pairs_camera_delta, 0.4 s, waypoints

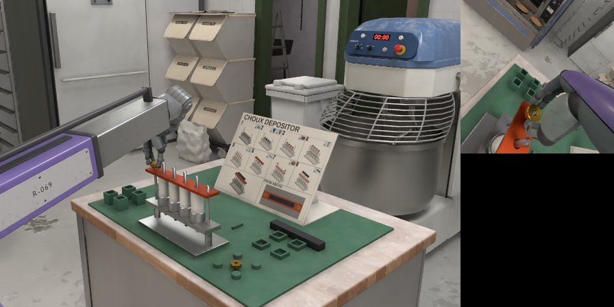R -228 25 1431, 0 95 30, -66 -23 71, 27, tips 15 26 122, 24 68 123, 6 68 123, -8 28 66, -16 31 57. Base. Camera 1550, 0 -95 -30

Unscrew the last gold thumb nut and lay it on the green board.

position x=+0 y=+1 z=+1 rotation rx=-0.5 ry=+26.1 rz=+8.2 grip=+10 thumb thumb_x=+0 thumb_y=-5 thumb_z=+0 index index_x=+0 index_y=+4 index_z=+0 middle middle_x=+0 middle_y=+5 middle_z=+0 ring ring_x=-1 ring_y=+1 ring_z=+6 little little_x=-1 little_y=+0 little_z=+7 | base forward=+0 left=+0 turn_left=+0.0
